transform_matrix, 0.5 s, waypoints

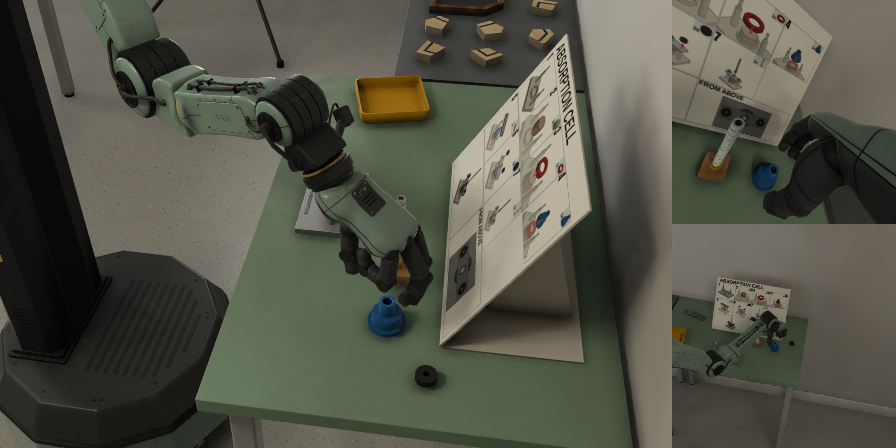R 678 -396 88, -1 1 -100, 92 -39 -1, 68, tips 19 12 149, 31 99 150, 8 100 150, -14 49 80. Camera 762 -1165 851, -14 74 -66, 98 18 -1
matrix: 0.394 0.919 -0.011 0.678 0.919 -0.394 0.006 -0.396 0.001 -0.013 -1.000 0.088; gripper: 0.068; thumb: 0.019 0.012 0.149; index: 0.031 0.099 0.150; middle: 0.008 0.100 0.150; ring: -0.014 0.049 0.080

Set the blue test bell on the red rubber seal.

matrix: 0.396 0.918 0.000 0.688 0.918 -0.396 -0.004 -0.402 -0.004 0.002 -1.000 0.078; gripper: 0.069; ring: -0.014 0.049 0.079
